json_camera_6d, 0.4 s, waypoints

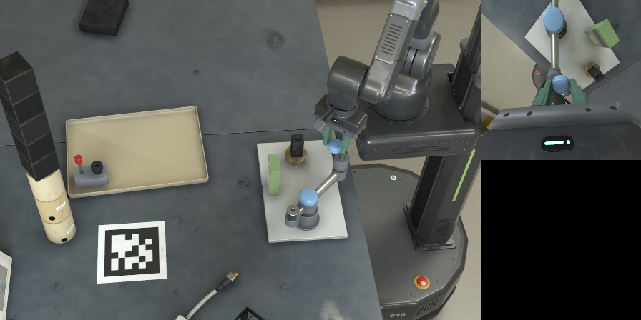R 222 -38 1824, -1 61 79, -83 -45 34, 35. Base. Camera 2353, 1 -61 -79
{"arm": {"position": [0.222, -0.038, 1.824], "rotation": [-0.560, 0.649, -0.515, -0.828, -0.449, 0.335], "gripper": 0.035}, "base": [0.000, 0.000, 0.000]}

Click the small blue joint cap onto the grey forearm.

{"arm": {"position": [0.242, -0.025, 1.835], "rotation": [-0.560, 0.649, -0.514, -0.828, -0.447, 0.338], "gripper": 0.000}, "base": [0.000, 0.000, 0.000]}
